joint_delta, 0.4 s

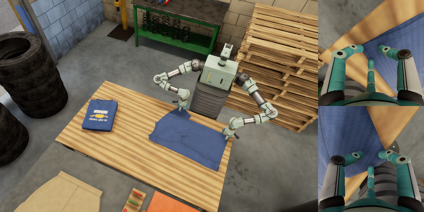R joints 56 55 -90 142 -159 108 55, 275 -223 23, 0 0 -100, -100 4 0, 42, tips 0 -28 146, 25 14 146, -25 14 146. L joints 81 53 -109 117 -132 82 41, 401 264 21, 0 0 -100, 100 -7 0, 41, tips 0 29 147, 25 -15 147, -25 -14 147. Torso joints 392. Base. Camera 1472 -39 1604, -57 -20 -80, -39 92 4

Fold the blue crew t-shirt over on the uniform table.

R488498496489490489500499t500500500i500500500m500500500 L487497499489494488502501t500500500i501500500m500500500 B500500500
